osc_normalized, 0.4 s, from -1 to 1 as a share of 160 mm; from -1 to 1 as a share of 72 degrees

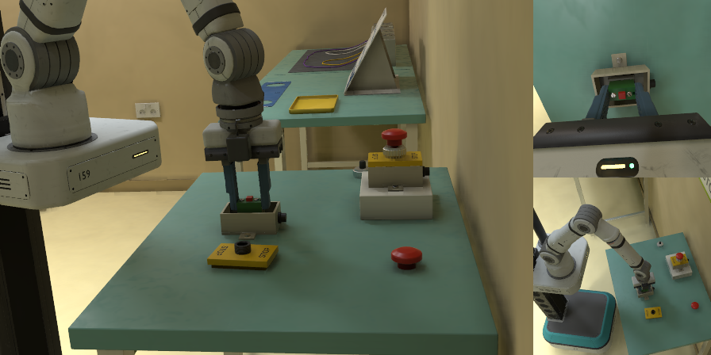R 522 -52 45, 1 5 -100, 94 35 3, 37. Camera 1097 -953 382, -50 82 -27, 86 50 -7

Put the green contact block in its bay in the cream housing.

[0.001, -0.020, -0.019, 0.024, -0.002, 0.000, 1.00]
